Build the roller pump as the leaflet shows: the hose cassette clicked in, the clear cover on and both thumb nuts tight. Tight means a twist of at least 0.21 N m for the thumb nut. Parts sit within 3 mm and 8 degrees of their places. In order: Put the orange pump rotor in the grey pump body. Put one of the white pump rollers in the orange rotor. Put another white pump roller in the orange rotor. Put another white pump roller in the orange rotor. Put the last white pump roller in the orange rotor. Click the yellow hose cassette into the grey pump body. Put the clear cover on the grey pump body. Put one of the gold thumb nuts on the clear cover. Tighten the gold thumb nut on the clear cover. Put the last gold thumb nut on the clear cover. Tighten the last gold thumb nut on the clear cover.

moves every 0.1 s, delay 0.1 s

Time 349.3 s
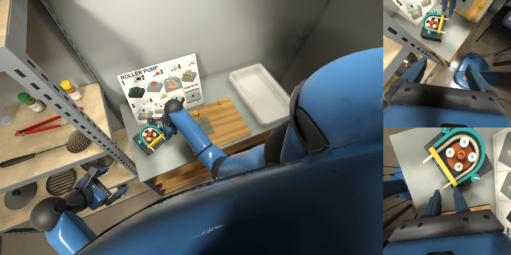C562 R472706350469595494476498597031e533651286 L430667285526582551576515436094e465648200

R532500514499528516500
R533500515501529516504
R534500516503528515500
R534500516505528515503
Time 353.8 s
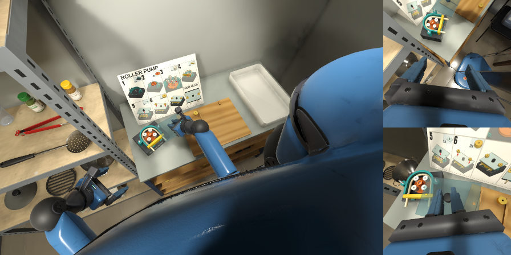C562 R469697360440567544557498582020e545652266 L431667285526582551576515436094e465648200

R452490488498490499500
R454492488498491499500
R458498489498492499500
R464504491499493500500
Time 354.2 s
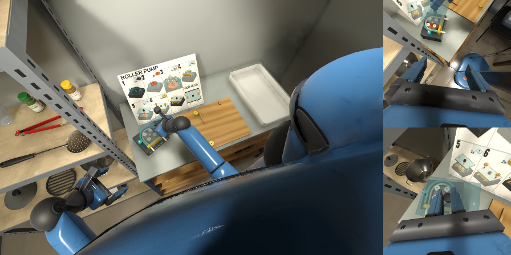C562 R449694355436569534546499589020e539652275 L431667285526582551576515436094e465648200

R479510495499496500500
R492513498500498500500
R498508499
hold
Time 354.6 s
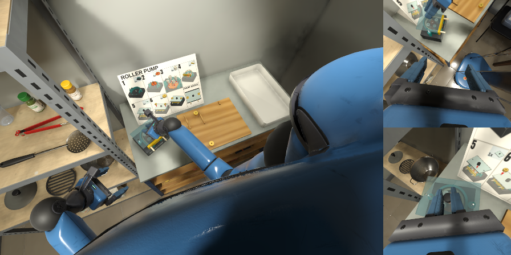C562 R442698354435569531542500591020e536652278 L431667285526582551576515436094e465648200

R501500500
hold
hold
R501502500
R501503501500501500500
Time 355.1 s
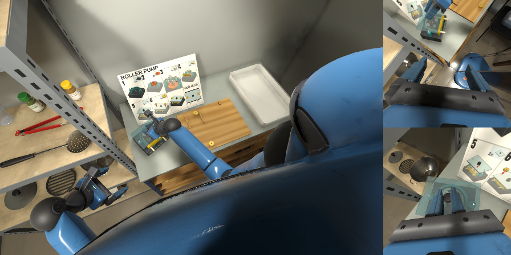C562 R443699354435569531542500591020e536652278 L431667285526582551576515436094e465648200

R501504501
R501504500501500500500
R500504500
R500504499
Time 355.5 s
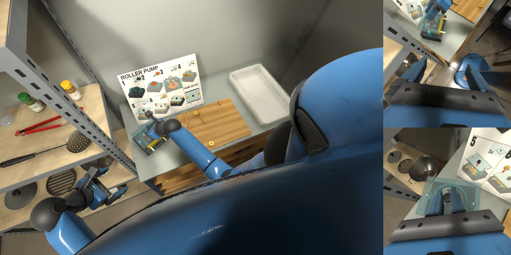C562 R443701354435569531543499590020e536652278 L431667285526582551576515436094e465648200

R500504500
R500505500
R500504500
R500504500
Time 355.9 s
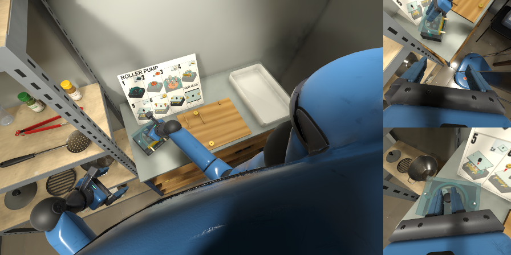C562 R443703354435569531543499590020e536652278 L431667285526582551576515436094e465648200

R501505500
R501504500
hold
R500501499
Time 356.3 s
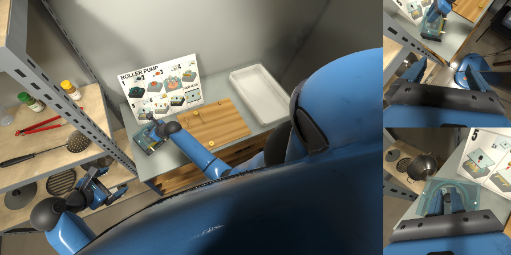C562 R443705354435569532543499590020e536652278 L431667285526582551576515436094e465648200

hold
hold
R500501500499500500515
hold
hold
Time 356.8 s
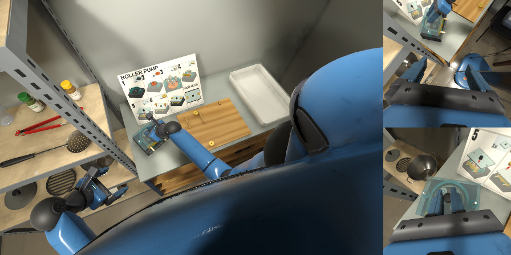C562 R443705354435569531543499590020e535652279 L431667285526582551576515436094e465648201

hold
hold
hold
hold
hold
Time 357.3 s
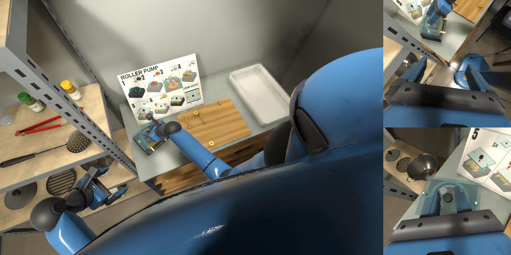C562 R443705354435569531543499590035e535652278 L431667285526582551576515436094e465648200

R501488500
R505478503500498498505
R516485510498494494500
R526497516496489491504
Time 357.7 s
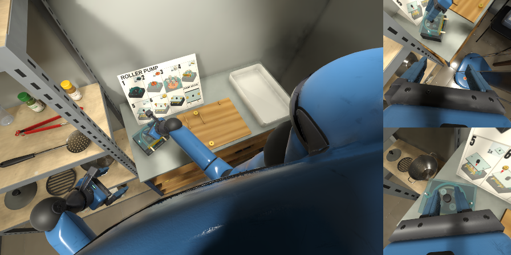C562 R446699356437572528539499592038e535652279 L431667285526582551576515436094e465648201

R532504519495487489500
R533506521496487488500
R533507521497487487500
R534508520498487487504
